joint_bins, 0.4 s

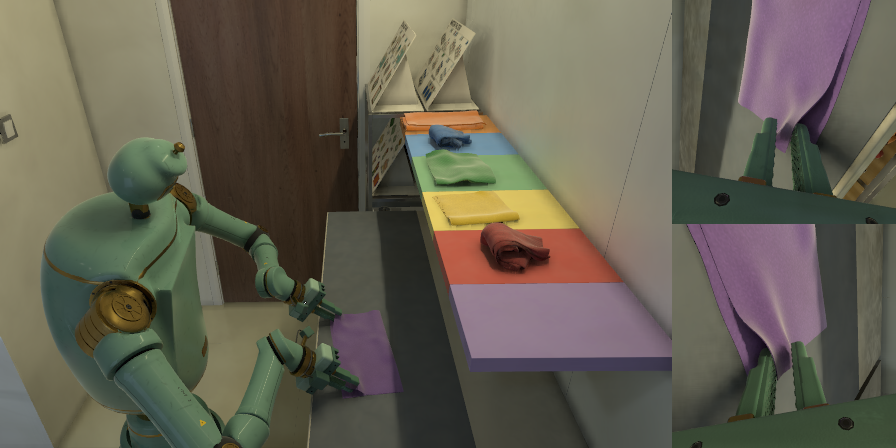R joints 56 41 -79 122 32 -95 18, 513 -138 876, 79 4 -62, 62 3 79, 15. L joints 49 33 -74 123 33 -111 24, 493 114 878, 79 4 -62, -62 -3 -79, 15. Torso joints 303. Base. Camera 451 -964 1767, 4 87 -49, 100 -7 -3

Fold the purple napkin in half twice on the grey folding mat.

130 128 130 128 131 128 126 66 130 128 131 129 133 127 126 67 128 128 128 128
